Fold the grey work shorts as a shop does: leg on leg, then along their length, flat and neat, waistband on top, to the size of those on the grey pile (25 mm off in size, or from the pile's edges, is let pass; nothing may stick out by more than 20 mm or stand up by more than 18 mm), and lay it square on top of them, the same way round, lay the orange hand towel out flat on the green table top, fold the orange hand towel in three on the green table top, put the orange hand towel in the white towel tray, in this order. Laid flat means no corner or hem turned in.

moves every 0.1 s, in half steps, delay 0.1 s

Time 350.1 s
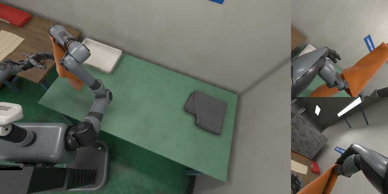C564 R394659406445564553454424545001t517537624i524553626m506554625r487548621e450733358 L361716408598500478478500402075t516500623i528407625m506407625r483407621e266729316

L532498489500496500500
L534500490500494500500
L536500491
L536500491500496500500
L535500492
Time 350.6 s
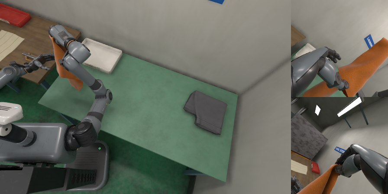C564 R394659406445564553454424545001t517537624i524553626m506554625r487548621e450733358 L370716405598500482482500402075t516500623i528407625m506407625r483407621e265725318

L531500495
L526498495e501476514
L524500495
L521500496
L515500497
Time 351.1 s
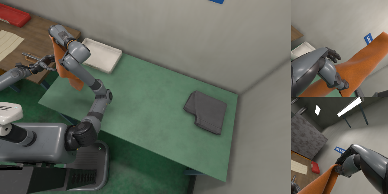C564 R394659406445564553454424545001t517537624i524553626m506554625r487548621e450733358 L377716404598500482482500402075t516500623i528407625m506407625r483407621e266720321

L513500498
L510500499
L505500499
hold
hold
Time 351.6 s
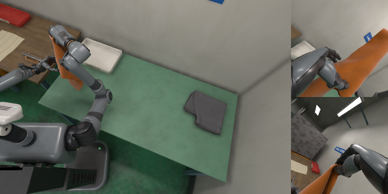C564 R394659406445564553454424545001t517537624i524553626m506554625r487548621e450733358 L379716403598500482482500402075t516500623i528407625m506407625r483407621e266718323

hold
hold
Lt501493500i499506500m500505500r500504500
L503498499
L504498500t500494500i499506500m500505500r500504500
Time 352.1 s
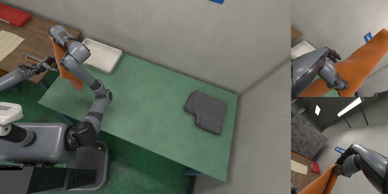C564 R394659406445564553454424545001t517537624i524553626m506554625r487548621e450733358 L379716403598500482482500402066t517495623i527412625m506411625r484410621e266718323

L504500500t500494500i499506500m500505500r500505500
L504500500t500495500i499505500m500505500
L504500500t500495500i500505500m500505500r500505500
L504500500t500495500i500505500m500505500r500505500
L503500499i500505500m500505500r500505500
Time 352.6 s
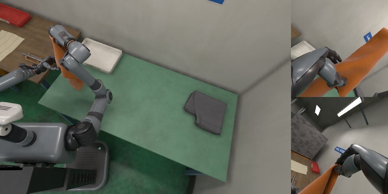C564 R394659406445564553454424545001t517537624i524553626m506554625r487548621e450733358 L381716404598500482482500402053t517488623i527419625m506418625r484416621e266717324

L503498499t500496500i500505500m500505500r500505500
L504500498t500497500i500505500m500505500r500505500
L505500499t500496500i500505500m500505500r500505500
L504500500i500505500m500505500r500505500
L504500500t500496500i500505500m500505500r500505500
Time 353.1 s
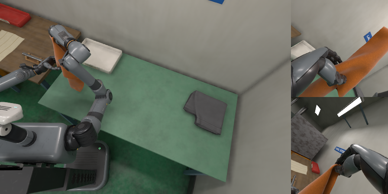C564 R394659406445564553454424545001t517537624i524553626m506554625r487548621e450733358 L382716403598500482482500402039t517482623i526427625m506426625r485424621e267716325

Li500505500m500505500r500505500
L503498499t500496500i500505500m500505500r500506500
L504498500t500496500i500505500m500505500r500505500
L504500500t500496500i500505500m500505500r500506500
L503500499t500496500i500505500m500505500r500506500
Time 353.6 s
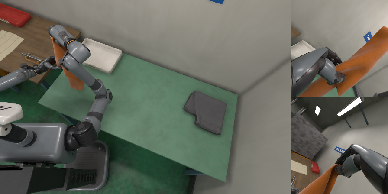C564 R394659406445564553454424545001t517537624i524553626m506554625r487548621e450733358 L383716404598500482482500402025t517477623i525436625m506434625r486433621e267716325

L503500499t500496500i500505500m500506500r501506500
Lt500496500i500505500m500506500r501506500
Lt500496500i499505500m500506500r501506500
Lt500495500i499506500m500506500r501506500
Lt500495500i499506500m500506500r501506500
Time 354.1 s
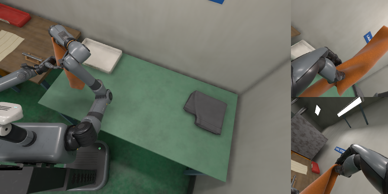C564 R394659406445564553454424545001t517537624i524553626m506554625r487548621e450733358 L383716404598500482482500402013t517472624i524442625m506442625r486442621e267715326

Lt500494500i499507499m500506499r501506500
Lt500493500i499508499m500507499r501506499
Lt501497499i499508498m500507499r501506499
Lt501490498i499507498m500504498
Lt502477493i499512495m500507496
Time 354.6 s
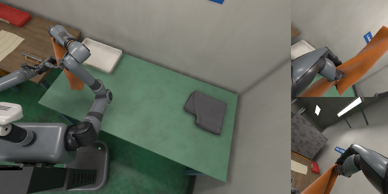C564 R394659406445564553454424545001t517537624i524553626m506554625r487548621e450733358 L383716404598500482482500402008t516473625i524448625m506448626r487451621e267715326

Lt504467488i499517492m500509494
Lt505465486i498519491m500511494
hold
hold
hold
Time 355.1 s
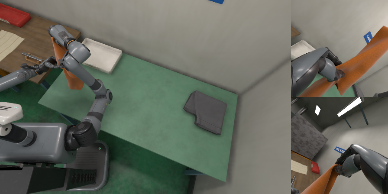C564 R394659406445564553454424545001t517537624i524553626m506554625r487548621e450733358 L383716404598500482482500402005t516469624i524448625m506447626r487451621e267715326

hold
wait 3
L498498499
R501500498500502500500 L494496499502498501500
L488492500502498504500
R503500499500504500500 L484488500501498505500
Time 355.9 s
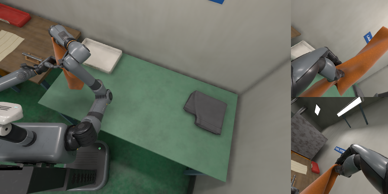C564 R394659406445564553454424545001t517537624i524553626m506554625r487548621e450734358 L382715404599501483483500401005t516469624i524448625m506447626r487451621e266714325

R504500500500506500500 L478488501500498507500
R505500499500508500500 L476486502501498510500
R504500498500508500500 L473482503503496511500
R505498499500508500500 L472478500502496513500
R505498499500510500500 L470476499502496513500
